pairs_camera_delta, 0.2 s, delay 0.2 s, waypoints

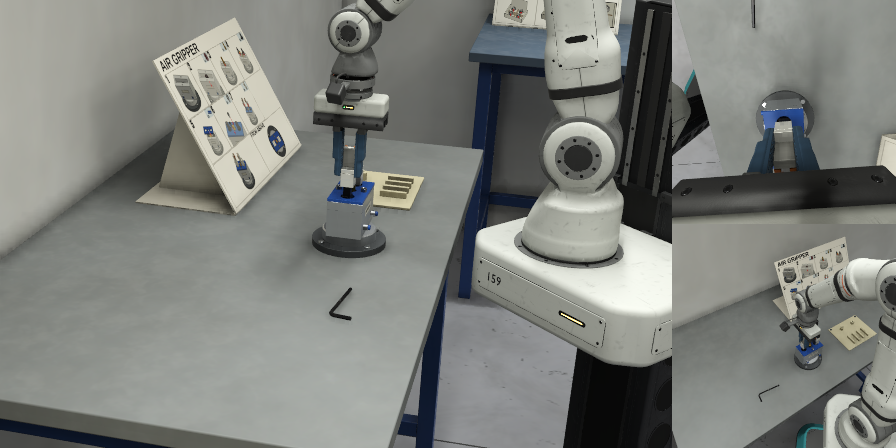R 20 -89 1657, -4 93 38, -97 -12 19, 21. Base. Camera 681, 4 -93 -37

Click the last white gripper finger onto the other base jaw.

position x=+0 y=+2 z=+1 grip=-11 | base forward=-1 left=+0 turn_left=+0.0
